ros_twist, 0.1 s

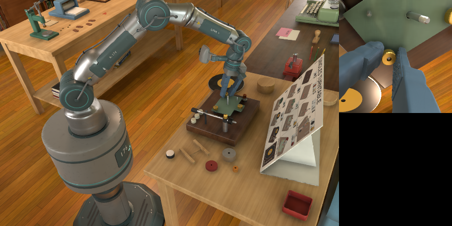R 560 286 71, -22 -10 -97, -88 -41 24, 19. Base. Camera 663 -803 876, -25 73 -63, 97 24 -10

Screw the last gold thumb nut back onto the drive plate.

twist: {linear: {x: -0.003, y: 0.021, z: 0.000}, angular: {x: -0.01, y: 0.00, z: -2.22}}
gripper: {position: 0.013}
cmd_vel: {linear: {x: 0.000, y: 0.000}, angular: {z: 0.00}}
